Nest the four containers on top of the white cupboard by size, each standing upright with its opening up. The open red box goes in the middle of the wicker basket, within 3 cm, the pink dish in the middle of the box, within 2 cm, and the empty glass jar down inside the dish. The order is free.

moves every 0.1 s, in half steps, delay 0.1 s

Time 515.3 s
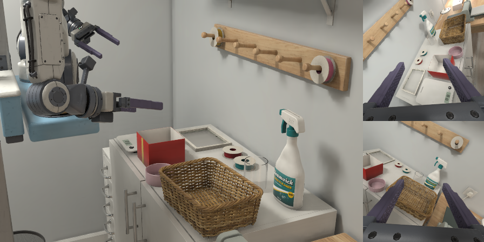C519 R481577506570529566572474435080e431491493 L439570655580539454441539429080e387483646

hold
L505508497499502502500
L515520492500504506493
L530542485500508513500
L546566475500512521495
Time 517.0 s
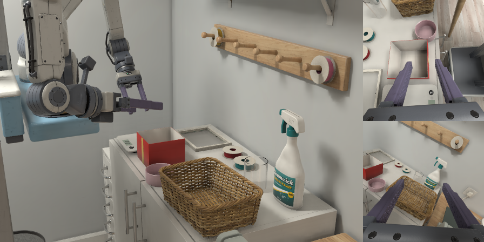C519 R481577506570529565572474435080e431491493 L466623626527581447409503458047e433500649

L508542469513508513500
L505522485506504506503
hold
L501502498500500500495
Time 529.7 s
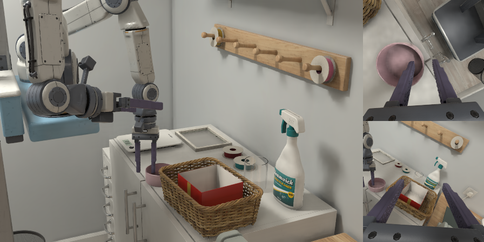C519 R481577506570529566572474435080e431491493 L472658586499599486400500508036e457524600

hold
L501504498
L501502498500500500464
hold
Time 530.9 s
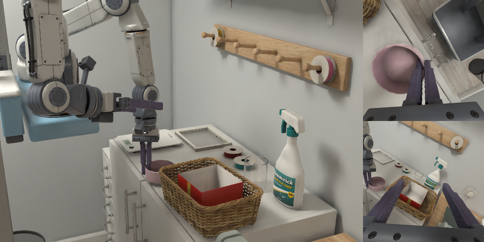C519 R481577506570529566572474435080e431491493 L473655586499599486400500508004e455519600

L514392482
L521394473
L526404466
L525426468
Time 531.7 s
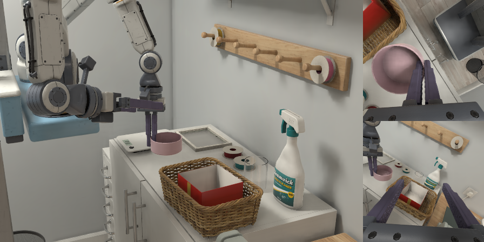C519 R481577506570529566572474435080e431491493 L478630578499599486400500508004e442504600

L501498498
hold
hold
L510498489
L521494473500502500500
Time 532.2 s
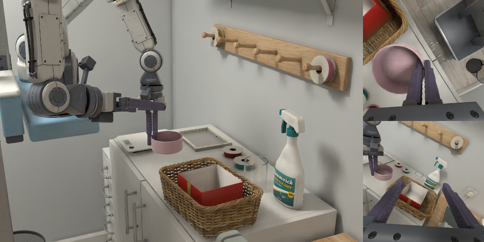C519 R481577506570529566572474435080e431491493 L478629578499599486400500508004e442504600

L540492448500504500500
L557490426500506500500
L571492409500508500500
L579492397500510500500
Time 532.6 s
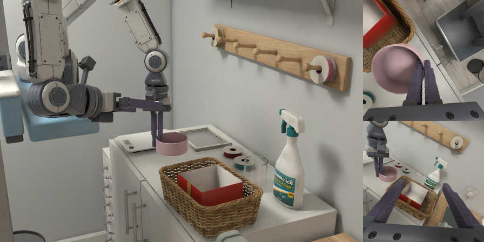C519 R481577506570529566572474435080e431491493 L485628570498599486401500511004e445509595

L582496394499512497500
L583500392499512497500
L582504396499512497500
L577508403498510499500
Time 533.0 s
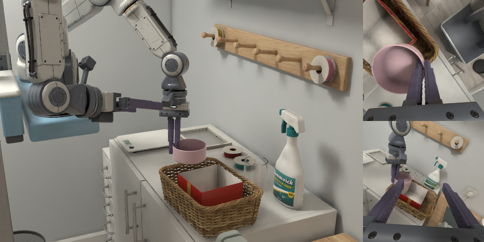C519 R481577506570529565572474435080e431491493 L498628553497599486401500517004e450521587

L562508419498508499500
L547506439
L529504463
hold
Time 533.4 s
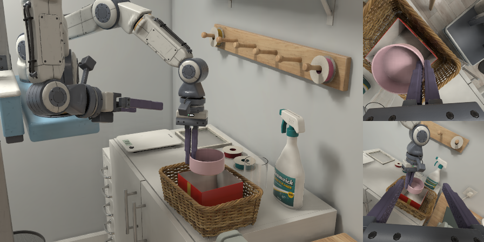C519 R481577506570529565572474435080e431491493 L508629540497599486402500521004e454533581

hold
hold
hold
hold
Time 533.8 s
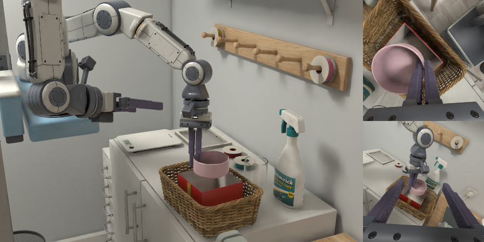C519 R481577506570529566572474435080e431491493 L509629539497599486402500521004e454534581

L500516500
L500536500
L501566498
L503586499
L500596500
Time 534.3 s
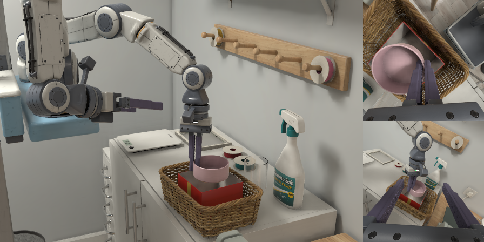C519 R481577506570529566572474435080e431491493 L509636539497599486402500521004e456540580

L500596500
L500584500
L500570500
L500554500
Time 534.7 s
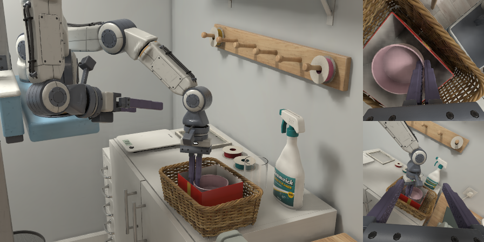C519 R481577506570529566572474435080e431491493 L509651539497599486402500521004e457550579

L500540500
L500524500
hold
hold
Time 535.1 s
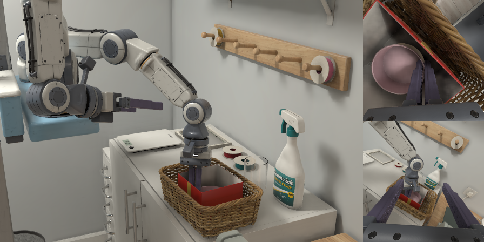C519 R481577506570529566572474435080e431491493 L510657539497599486402500521004e458555579

hold
hold
L500500500502500501514
L500500500502500501508
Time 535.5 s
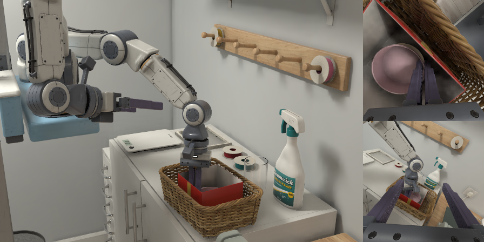C519 R481577506570529566572474435080e431491493 L510657539497599486402500521018e458555579

hold
hold
L500490500
L500476500
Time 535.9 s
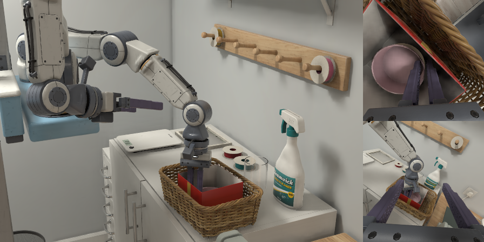C519 R481577506570529566572474435080e431491493 L509657539497599487402500521012e458555579

L500452500
L500430500
L501404503
L501384503
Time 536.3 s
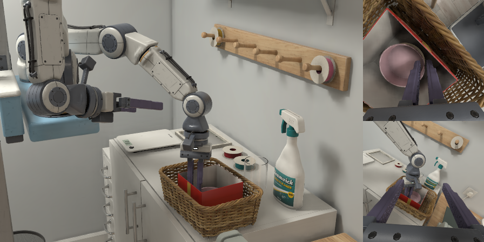C519 R481577506570529566572474435080e431491493 L510647539497599487402500521012e457547579

L511384510496494499507
L527406521492484498500
L541436534489474496508
L552464542485466493500
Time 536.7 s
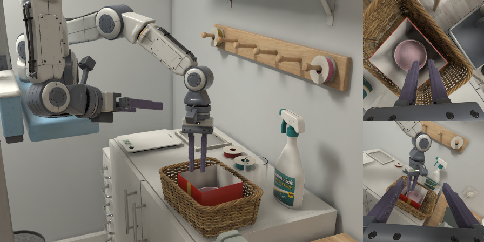C519 R481577506570529566572474435080e431491493 L513631541499599483401502514027e456535583

L555484543483460493506
L555494543482458492500
L554500542482456492506
L552500540482456492500
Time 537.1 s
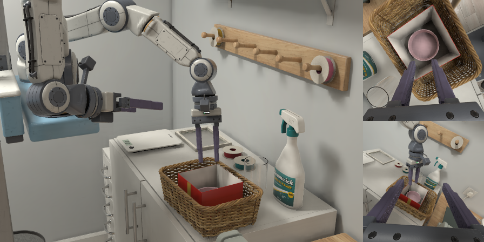C519 R481577506570529566572474435080e431491493 L522630548508596475401506491039e458532590

L551500537482456492506
L551500537482456492500
L549500537482456492506
L549500537482456492500
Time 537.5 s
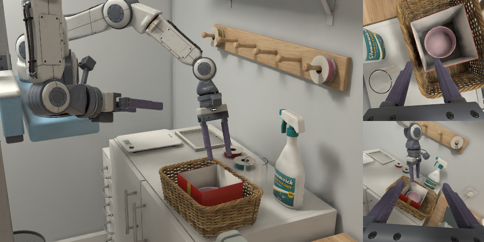C519 R481577506570529566572474435080e431491493 L530630554519593468406508467051e459531595

L548500539483456493505
L548500539483456493500
L548498539482456492507
L550500539482456492500
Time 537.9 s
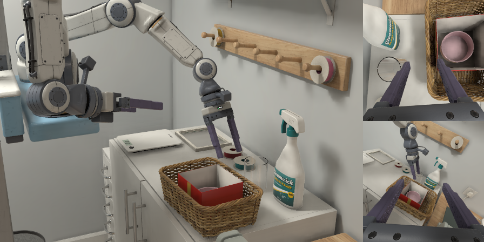C519 R481577506570529566572474435080e431491493 L538630560531589465417507444063e460531599

L552500542482458490506
L555500545482458490500
L556500548482458492508
L557500550483458493500
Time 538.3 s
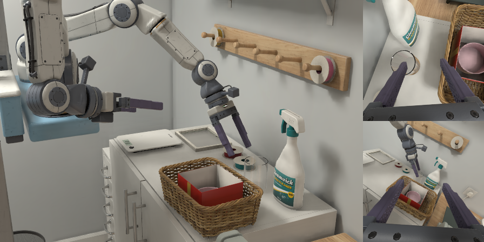C519 R481577506570529566572474435080e431491493 L546630567544583466433504426077e462532602

L554500547485464493503
L544500539489472494500
L533500528493480496500
hold
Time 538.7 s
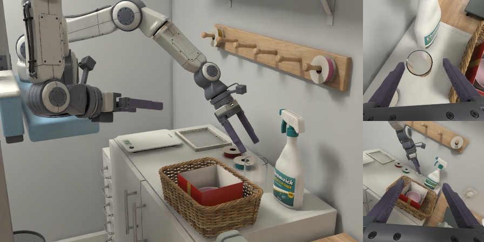C519 R481577506570529566572474435080e431491493 L554630574552579468447500415080e463535605

hold
L503498503
hold
hold
hold
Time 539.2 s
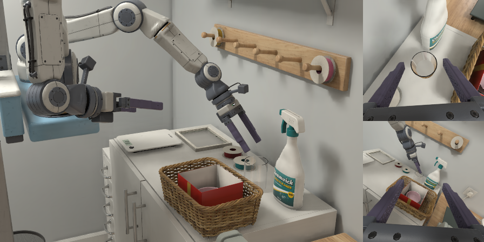C519 R481577506570529566572474435080e431491493 L555630575553579469449500414080e464535605

L505516497
L510534495
L516558490
L521572488
L523574486
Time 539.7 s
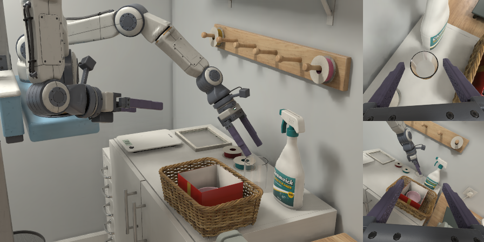C519 R481577506570529566572474435080e431491493 L557636574553579469449500414080e466543605

L523570486
L521558488
L516548490
L510530495
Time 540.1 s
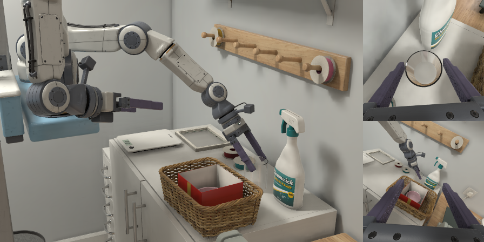C519 R481577506570529566572474435080e431491493 L561646572553579469449500414080e467556603

L505516497
hold
hold
hold
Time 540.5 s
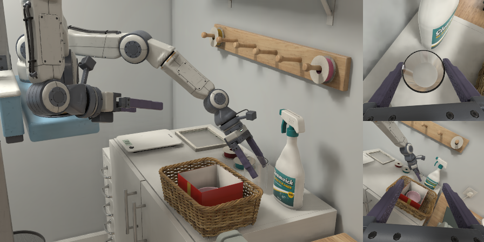C519 R481577506570529566572474435080e431491493 L561649571553579469449500414080e468559603

L500500500498500499460
L500500500500500500460
L500500500500500500460
L500500500500500500490
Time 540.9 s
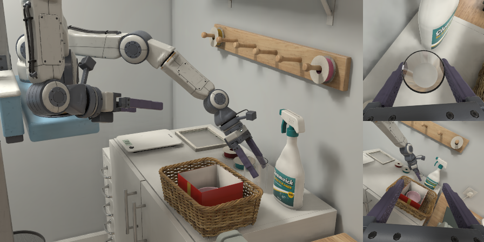C519 R481577506570529566572474435080e431491493 L561649571553579469449500414071e468559603

L500498500500500500490
L500486500500500500490
L500472500
L500444500
L497422497
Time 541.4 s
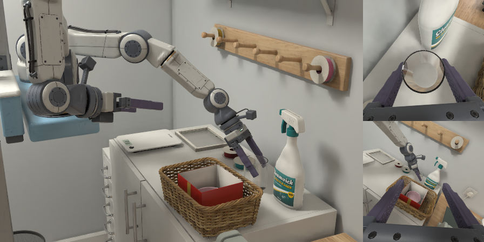C519 R481577506570529566572474435080e431491493 L562647571553579469449500414071e467555603

L490400491
L480390483
L471392474
L466402468
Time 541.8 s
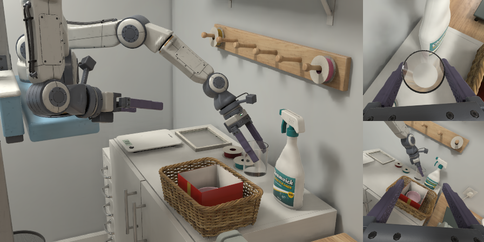C519 R481577506570529566572474435080e431491493 L560632569553579469449500414071e465540602

L468424469
L474446475
L483468486
hold
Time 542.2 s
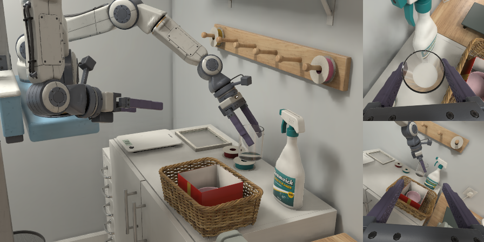C519 R481577506570529566572474435080e431491493 L555620565553579469449500414071e461530600

hold
hold
hold
L487496487500504500500
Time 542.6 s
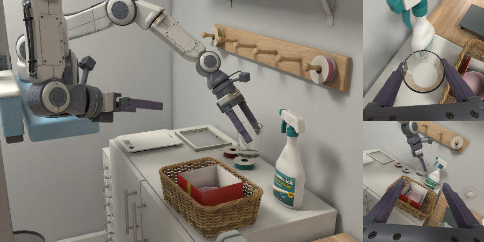C519 R481577506570529566572474435080e431491493 L554619564553579469449500414071e460530600

L471494472500508500500
L446490447500516500500
L425490425500524500500
L408492407500534500500
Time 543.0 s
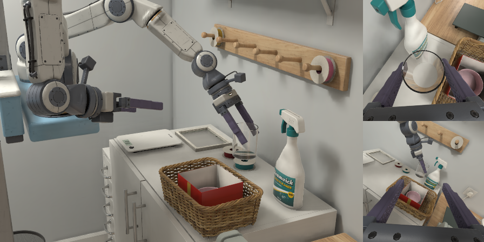C519 R481577506570529566572474435080e431491493 L548618557551579465443500418071e458526598

L396496399500540500500
L394500399500540500500
L399504402500536500500
L416508420499528502500
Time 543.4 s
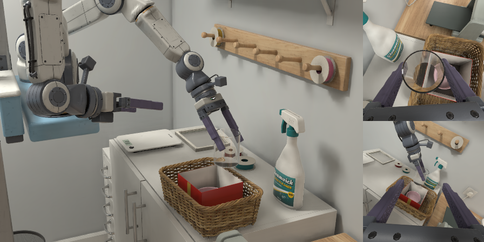C519 R481577506570529566572474435080e431491493 L531618541543579455427500431071e452520592

L437508440499520502500
L463506465
L480502483500506500500
hold
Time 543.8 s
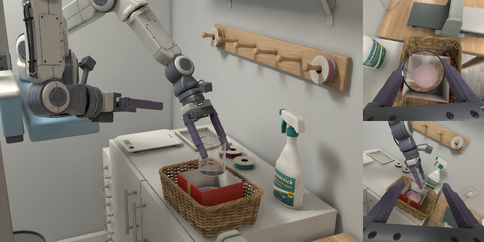C519 R481577506570529566572474435080e431491493 L523619533538579452422500438071e450519589

hold
hold
hold
L500512500
L500528500
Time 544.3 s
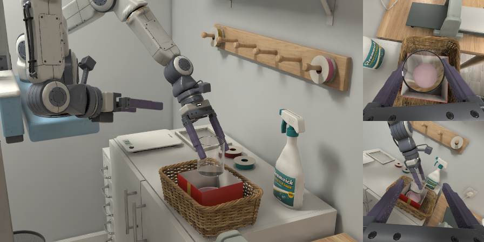C519 R481577506570529566572474435080e431491493 L523619533538579452421500438071e450519588

L500552500
L500570500
L500578500
L500578500
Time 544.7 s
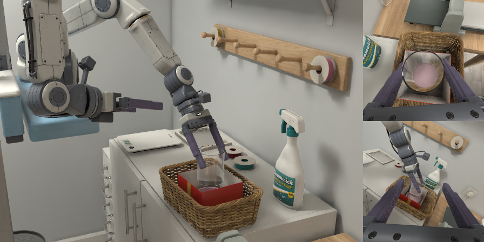C519 R481577506570529566572474435080e431491493 L523629533538579452421500438071e453526587

L502570501
L502562501
L499554502
L499546502
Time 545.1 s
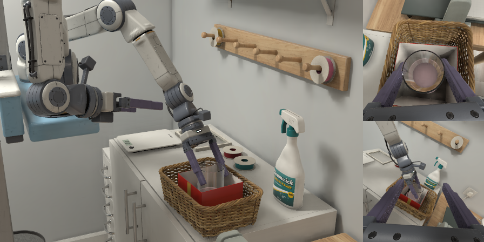C519 R481577506570529566572474435080e431491493 L523640533538579452421500438071e456534585

L500538500
L500530500
L500518500
L500508500
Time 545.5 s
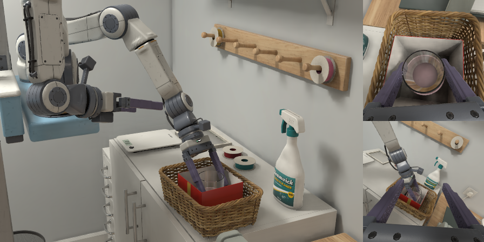C519 R481577506570529566572474435080e431491493 L523645533538579452421500438071e457538585

hold
hold
hold
L498502499500500500514
L498502499500500500508
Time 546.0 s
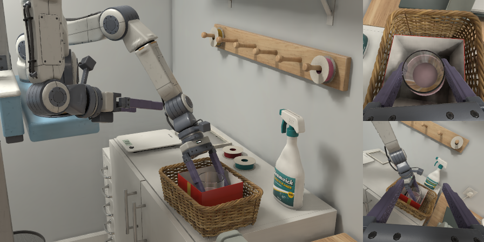C519 R481577506570529566572474435080e431491493 L523645533538579452421500438074e458538585

hold
hold
L499492502
L496476505
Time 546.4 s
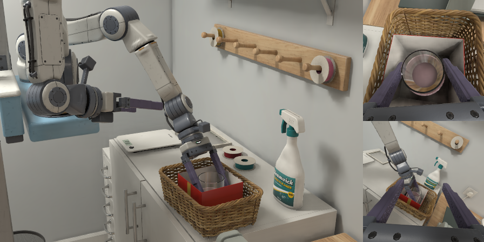C519 R481577506570529566572474435080e431491493 L523646533538579452421500438079e457538585

L493446508
L489414513
L474394523
L450390537
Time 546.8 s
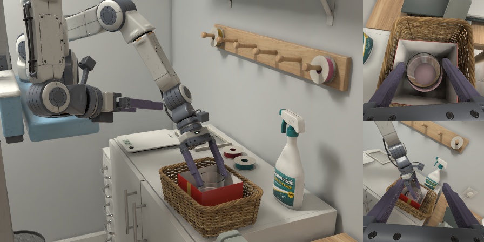C519 R481577506570529566572474435080e431491493 L522634535538579452421500438079e454528587

L431394545
L419404549
L422418546
L435438538
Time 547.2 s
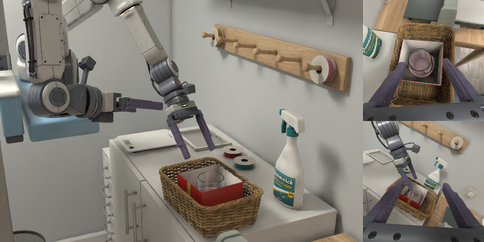C519 R481577506570529566572474435080e431491493 L511618542539579452422500438079e445510593

L453458527
hold
hold
hold
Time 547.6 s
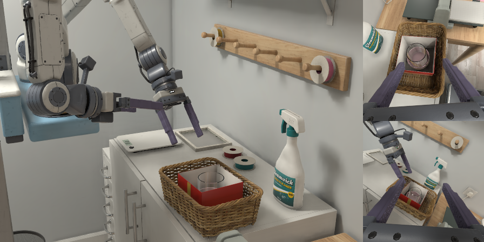C519 R481577506570529566572474435080e431491493 L505613546538579452421500438079e440504595

hold
hold
hold
hold
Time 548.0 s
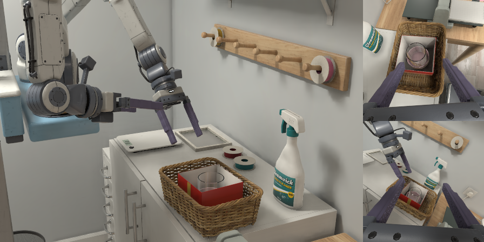C519 R481577506570529566572474435080e431491493 L505613546538579452421500438079e440504595

hold
hold
hold
hold
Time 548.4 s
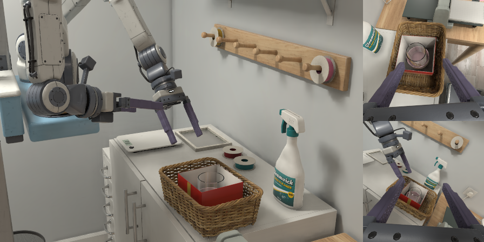C519 R481577506570529566572474435080e431491493 L505613546538579452421500438079e440504595

done
